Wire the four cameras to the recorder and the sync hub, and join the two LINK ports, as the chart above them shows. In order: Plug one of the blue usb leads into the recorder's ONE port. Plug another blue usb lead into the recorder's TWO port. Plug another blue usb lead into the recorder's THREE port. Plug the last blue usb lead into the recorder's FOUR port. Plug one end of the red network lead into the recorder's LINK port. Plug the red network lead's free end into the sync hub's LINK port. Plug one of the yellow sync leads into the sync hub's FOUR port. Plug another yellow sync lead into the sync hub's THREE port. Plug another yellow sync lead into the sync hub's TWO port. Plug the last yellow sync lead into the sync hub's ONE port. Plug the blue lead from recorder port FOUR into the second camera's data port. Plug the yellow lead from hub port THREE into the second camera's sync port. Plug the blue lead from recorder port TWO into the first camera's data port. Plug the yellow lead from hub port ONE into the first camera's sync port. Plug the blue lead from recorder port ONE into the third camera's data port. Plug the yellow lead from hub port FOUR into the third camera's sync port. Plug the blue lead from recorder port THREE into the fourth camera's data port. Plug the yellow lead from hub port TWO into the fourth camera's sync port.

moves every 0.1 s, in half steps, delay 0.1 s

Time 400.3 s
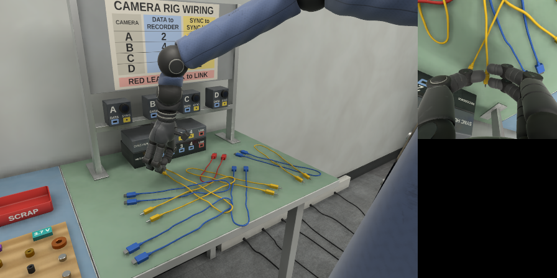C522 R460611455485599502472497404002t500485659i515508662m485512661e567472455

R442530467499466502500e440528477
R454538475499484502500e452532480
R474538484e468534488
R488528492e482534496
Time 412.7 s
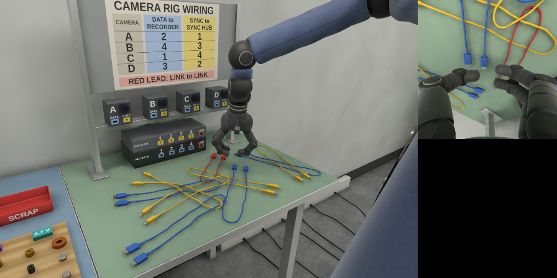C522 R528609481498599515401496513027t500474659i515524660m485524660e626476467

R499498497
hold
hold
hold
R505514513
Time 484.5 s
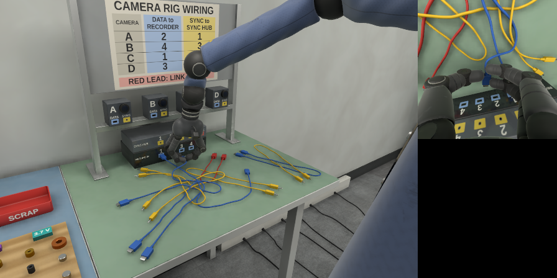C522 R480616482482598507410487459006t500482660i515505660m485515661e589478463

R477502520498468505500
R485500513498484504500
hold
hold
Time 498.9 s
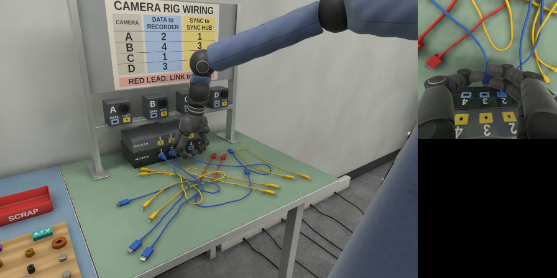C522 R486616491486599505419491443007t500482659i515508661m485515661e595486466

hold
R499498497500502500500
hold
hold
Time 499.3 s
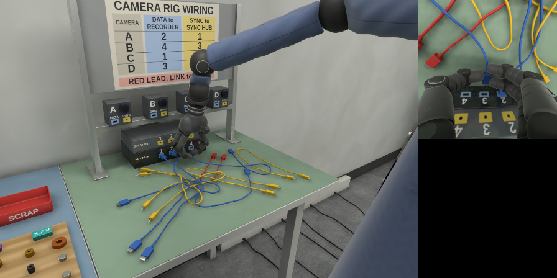C522 R486616491486599505418491443007t500482659i515508661m485515661e595486466

R497494507502500501500
R492492518
R488494521501500503500
R488496517
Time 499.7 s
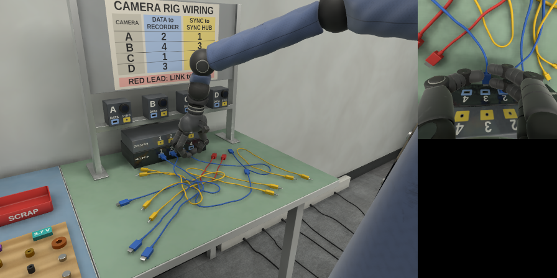C522 R485615494485599505418491443007t500482659i515508661m485515661e595486465

R491498511
R491498509
R493500506
R494502504
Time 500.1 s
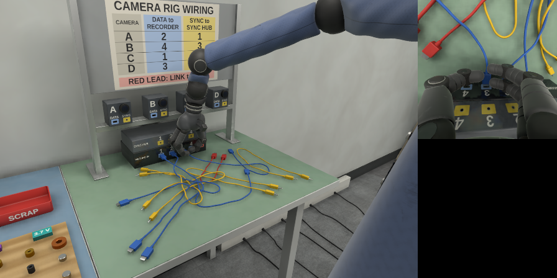C522 R483616497484599505418490443007t500482659i515508661m485515661e593487465

R496502505
R496500505
R495498506
R495498506
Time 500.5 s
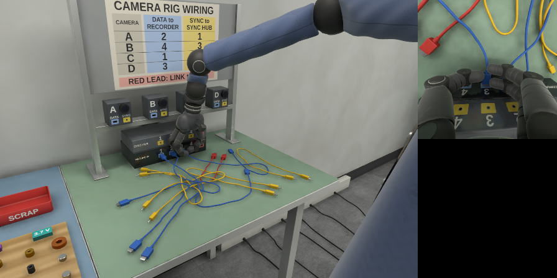C522 R482616498484599506418490443007t500482659i515508662m485515661e592488465

hold
hold
R495498506
R493498510
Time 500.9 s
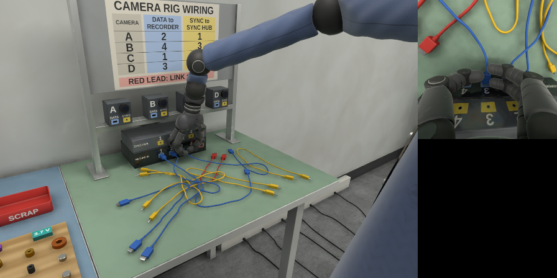C522 R482616498484599505418490443007t500482659i515508662m485515661e591488465

R492498512i500484490m500484491
R493498510
hold
R493496510
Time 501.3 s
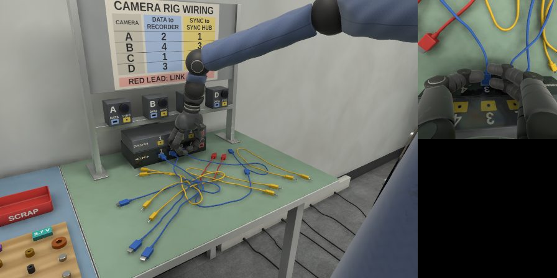C522 R481616499484599505418490443007t500482659i515508662m485515661e590488465

hold
hold
R498496504
R503496497
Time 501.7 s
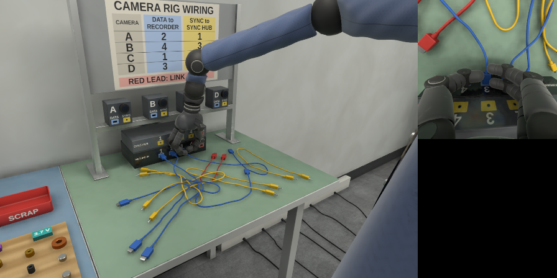C522 R481616499484599506418490443007t500482659i515508662m485515661e590488465

R504496495
hold
hold
Rt500516490i500487491m500486492
Rt500507495i500499495m500495496
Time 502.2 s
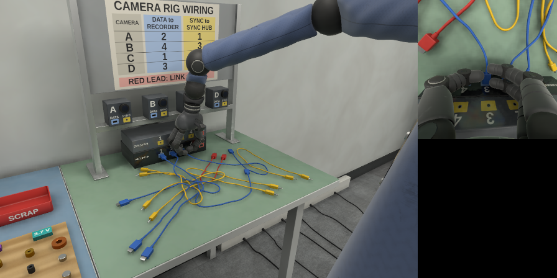C522 R481616499484599506418490443007t500482659i515508662m485515661e591488465

Rt500496499i500511498m500505498
Rt500491501i500511498m500509499
Rt500489502i500515500m500509499
Rt500494500i500509500
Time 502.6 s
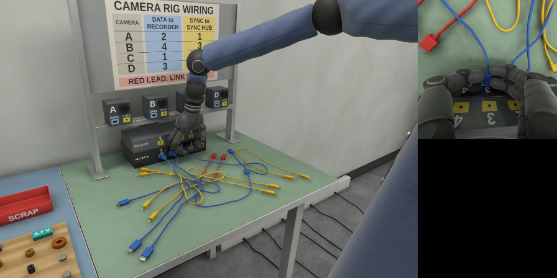C522 R482616499484599506418490443020t500477659i515517659m485521660e592488465

Rt500499499m500502500
Ri500501500
R499498497
hold
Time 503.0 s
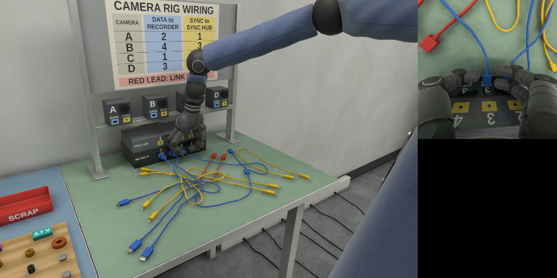C522 R482616499484599506418490443028t500474658i515524660m485525660e592488465

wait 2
R508484486501502498500e506490501
R519470473501504498500e521480503
R533458462503516499500e537480506
R548456458501528498500e549482507
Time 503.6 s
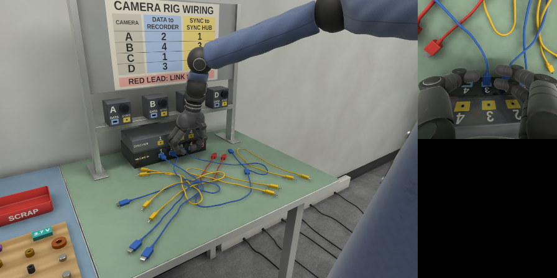C522 R484612495485599507416491446028t500474658i515524660m485525660e597484466

R566458466501542498500e554482507
R581464482500554496500
R590474506501560494500
R589486526501560494500
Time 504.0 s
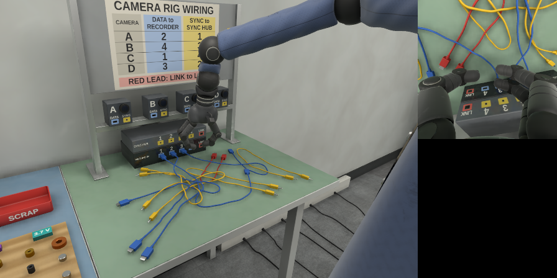C522 R500604490489599513403493477028t500474658i515524660m485525660e610480467

R581498539500554496500e536506503
R568510544500542496500
R551520539500528496500
R533526528500516496500
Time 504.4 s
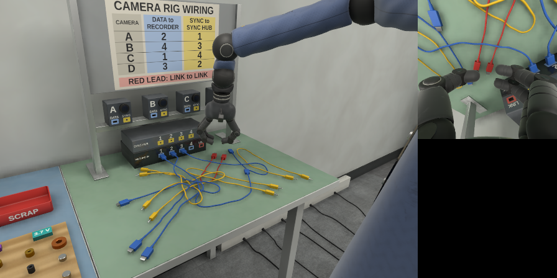C522 R516605499497599515401495512028t500474658i515524660m485524660e618482468

R518516515
R505502504
R499496497502500501500
hold
